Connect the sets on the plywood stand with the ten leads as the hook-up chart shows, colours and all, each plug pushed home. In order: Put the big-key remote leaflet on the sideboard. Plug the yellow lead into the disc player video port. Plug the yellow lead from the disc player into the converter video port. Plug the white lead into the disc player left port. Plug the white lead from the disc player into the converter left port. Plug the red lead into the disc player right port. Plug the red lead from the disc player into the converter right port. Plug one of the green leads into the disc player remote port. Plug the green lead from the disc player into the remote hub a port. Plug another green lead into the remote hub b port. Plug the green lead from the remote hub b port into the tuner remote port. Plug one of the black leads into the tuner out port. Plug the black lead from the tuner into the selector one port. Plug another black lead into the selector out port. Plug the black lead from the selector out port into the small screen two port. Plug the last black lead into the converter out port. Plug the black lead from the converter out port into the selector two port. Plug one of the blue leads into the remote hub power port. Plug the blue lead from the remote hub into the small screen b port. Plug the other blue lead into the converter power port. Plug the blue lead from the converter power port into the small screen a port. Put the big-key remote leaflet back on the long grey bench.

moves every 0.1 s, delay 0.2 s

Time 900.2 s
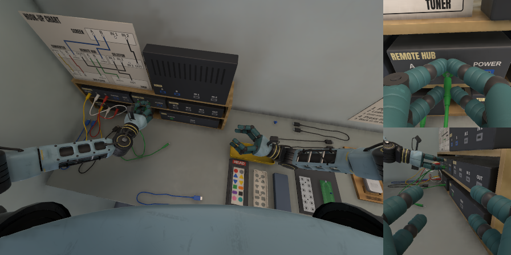C560 R546643322408491539539501592050t519467631i519533631m481533631r481467631e611579269 L449642354517525595598507480000t519505630i519494630m481490631r481511631e389582265 E500560

hold
Lt500487493i500521488m500525487r500476487
Lt500479486i500531477m500535475r500465476
Lt500477485i500533474m500537473r500463473
Lt500478486r500463473
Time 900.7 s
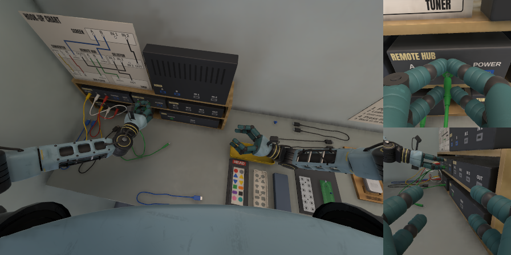C560 R546643322408491539539501592050t519467631i519533631m481533631r481467631e611579269 L449642354517525595598507480000t519505630i519494630m481491631r481511631e389582265 E500560

hold
hold
hold
L500499500
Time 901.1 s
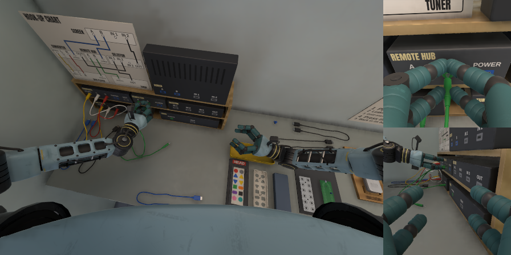C560 R546643322408491539539501592050t519467631i519533631m481533631r481467631e611579269 L449642354517525595598507480000t519504629i519495630m481491631r481510631e389582265 E500560

L501499501
L501499502
L501499503
L500500503
L501500503
hold
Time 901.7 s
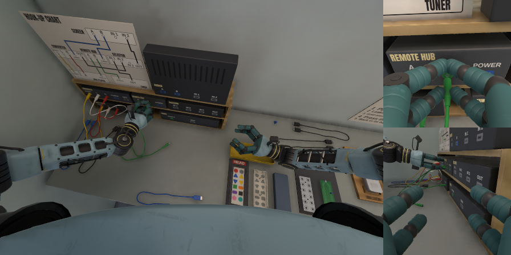C560 R546643323408491539539501592050t519467631i519533631m481533631r481467631e611579270 L449642355517525595598507480000t519504629i519495630m481491631r481510631e389582266 E500560

L501499502
hold
L501499502
L501499503
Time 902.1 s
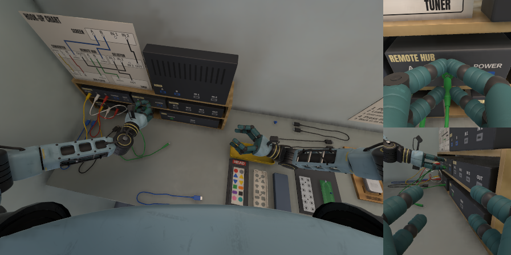C560 R546643323408491539539501592050t519467631i519533631m481533631r481467631e611579269 L449642355517525595598507480000t519504629i519495630m481491631r481510631e389582266 E500560

hold
hold
L501499503
hold
L501499503
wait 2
L501499503
L501499504
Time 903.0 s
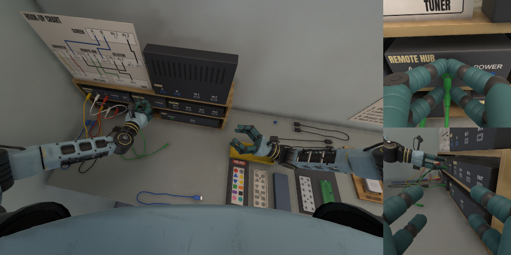C560 R546643323408491539539501592050t519467631i519533631m481533631r481467631e611579270 L449642356517525595598507480000t519504629i519495630m481491631r481510631e390582266 E500560

L501499505
hold
L501499505
hold
L502500505
hold
L502499506
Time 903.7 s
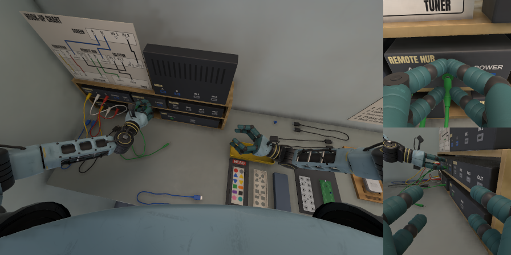C560 R546643323408491539539501592050t519467631i519533631m481533631r481467631e611579270 L449642357517525595598507480000t519504629i519495630m481491631r481510631e390582267 E500560

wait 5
L501499506
hold
hold
hold
hold
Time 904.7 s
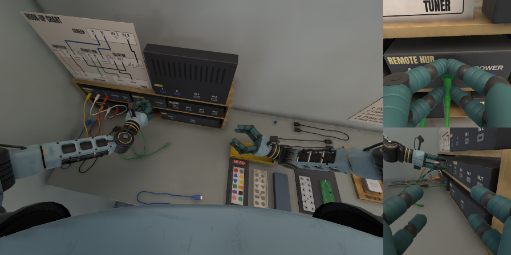C560 R546643323408491539539501592050t519467631i519533631m481533631r481467631e611579270 L450642357517525595598507480000t519504629i519495630m481491631r481510630e390582267 E500560

L501499506
hold
L501500505
hold
L501500505
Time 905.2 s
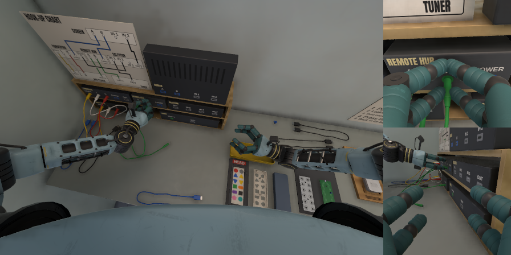C560 R546643323408491539539501592050t519467631i519533631m481533631r481467631e611579270 L450642357517525595598507480000t519504629i519495630m481491631r481510630e390582267 E500560

L502500505
L502499505
hold
hold
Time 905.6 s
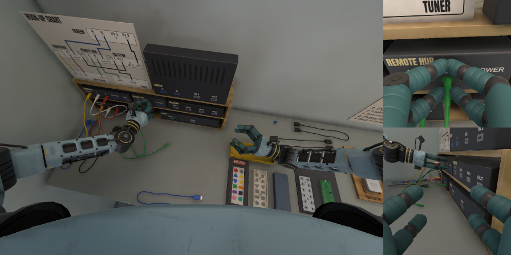C560 R546643323408491539539501592050t519467631i519533631m481533631r481467631e611579270 L450642358517525595598507480000t519504629i519495630m481491631r481510630e390582268 E500560

L501499506
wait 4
L500500502
L500499503
L500499502
L500499501
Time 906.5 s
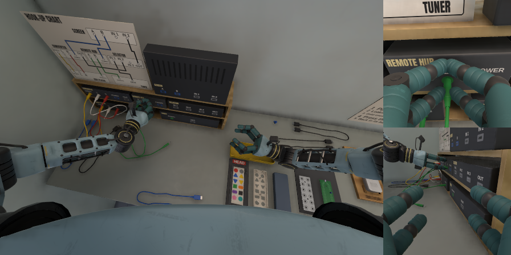C560 R546643323408491539539501592050t519467631i519533631m481533631r481467631e611579270 L450642358517525595598507480000t519504629i519495630m481491631r481510631e390582268 E500560

L500499500
L500499498
hold
hold
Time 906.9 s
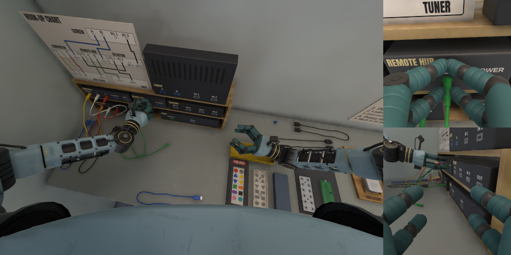C560 R546643323408491539539501592050t519467631i519533631m481533631r481467631e611579270 L450642357517525595598507480000t519504629i519495630m481491631r481510631e390582267 E500560

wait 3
L500499498
L500499497
hold
hold
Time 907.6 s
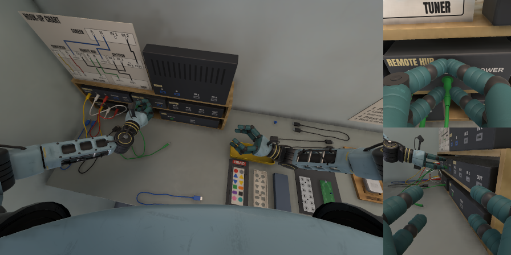C560 R546643322408491539539501592050t519467631i519533631m481533631r481467631e611579269 L449642357517524595598507480000t519504629i519495630m481491631r481510631e390582266 E500560

hold
hold
L499500497
hold
hold
hold
L500499499
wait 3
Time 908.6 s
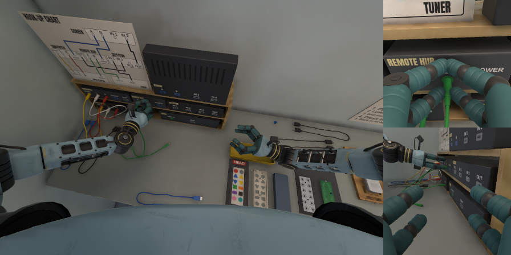C560 R546643322408491539539501592050t519467631i519533631m481533631r481467631e611579269 L449642356517524595598507480000t519504629i519495630m481491631r481510631e390582266 E500560

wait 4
Lt500479487i500532476m500536474r500464475
Lt500487492i500522485m500526484r500474484
Lt500502499i500503497m500507496r500492496
Lt500512502i500490501m500493500r500506500
Lt500511502i500488502m500492500r500507500
Lm500492501r500507501
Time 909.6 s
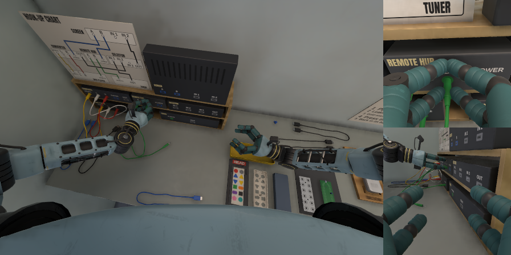C560 R546643322408491539539501592050t519467631i519533631m481533631r481467631e611579269 L450642357517524595598507480000t519507629i519494629m481490631r481511631e390582266 E500560

Lm500496501r500504501
Li500498500m500499500r500501500
hold
hold
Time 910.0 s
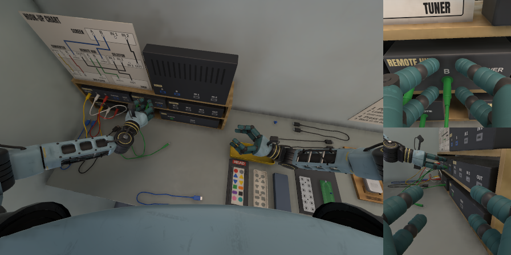C560 R546643322408491539539501592050t519467631i519533631m481533631r481467631e611579269 L449641357517524595598507480017t519516631i519483631m481483631r481517631e390582266 E500560

L498498492t500501500i500499500
L496497483t500502500m500499500r500501500
L495494473
L496491465i500499500
L501489460
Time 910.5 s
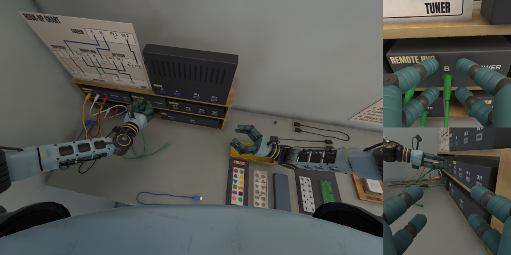C560 R546643322408491539539501592050t519467631i519533631m481533631r481467631e611579269 L449641353517525595598507480019t519518631i519483631m481483631r481518631e388581264 E500560

L506489458
L509492460500503500500
L510496465499507500500t500499500i500501500m500501500r500499500
L510502470499512500500i500501500m500501500
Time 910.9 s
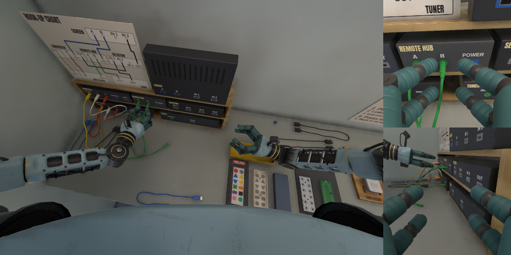C560 R546643322408491539539501592050t519467631i519533631m481533631r481467631e611579269 L449638342517525595598507480020t519518631i519482631m481482631r481518631e385579260 E500560

L509508474498516500500m500500501
L509515477497518500500m500499500
L509520480497519500500m500500499
L509525482497519500500m500500499
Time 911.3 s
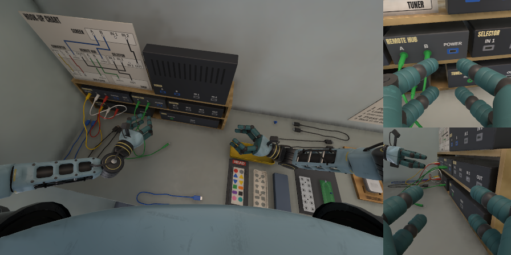C560 R546643322408491539539501592050t519467631i519533631m481533631r481467631e611579269 L453639331532527591594507465018t519517631i519483631m481482631r481517631e381576255 E500560

L510528483496520500500
L509531484496520500500
L509532486496520500500i500501500
L510533487496519500500i500501500m500501500
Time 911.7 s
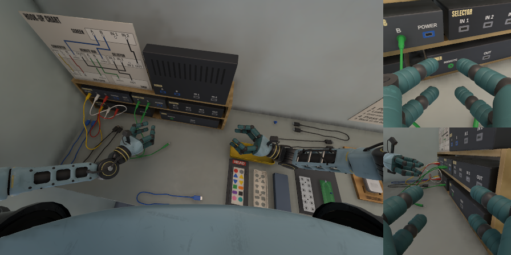C560 R546643323408491539539501592050t519467631i519533631m481533631r481467631e611579269 L456647326548529583585505448018t519517631i519483631m481483631r481517631e381576254 E500560

L512533489497518500500i500500501
L514535490498517501500i500499500
L514535491498516501500m500500501
L513532492499513501500e519514522
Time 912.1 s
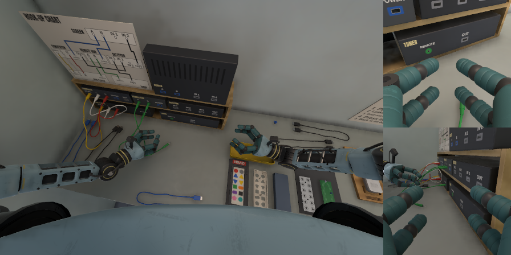C560 R546643322408491539539501592050t519467631i519533631m481533631r481467631e611579269 L461659322566531569571503430018t519517631i519483631m481483630r481517631e385580259 E500560

L510526494499510500500
L507517496
hold
Li500501500
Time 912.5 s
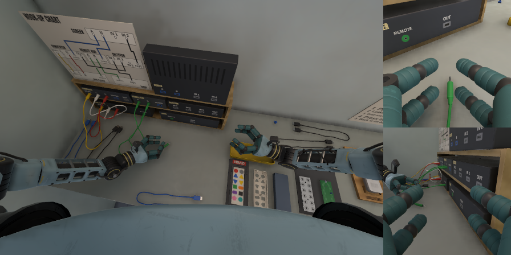C560 R546643322408491539539501592050t519467631i519533631m481533631r481467631e611579269 L464667319573532560563503422018t519517631i519483631m481483631r481517631e389583263 E500560

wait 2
Lt500499500i500501500m500502499r500499500
L501500500m500501500
L503501501501500500500m500502500
L505502501m500501500
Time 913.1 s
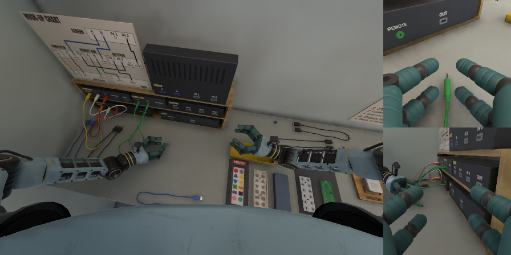C560 R546643322408491539539501592050t519467631i519533631m481533631r481467631e611579269 L464669319574532559562502421017t519517631i519484631m481483631r481517631e391584265 E500560

L506503502m500500499
L505504502t500499500m500500499
L504505502501499500500m500499500
L504506501m500500501
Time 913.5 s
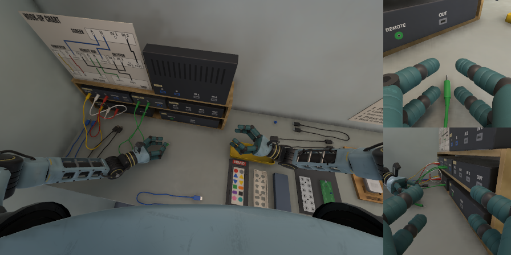C560 R546643322408491539539501592050t519467631i519533631m481533631r481467631e611579269 L466669320574532559562503421016t519516631i519484631m481485631r481516631e392586266 E500560

L503506501
L502506501
L501506501
L502506500
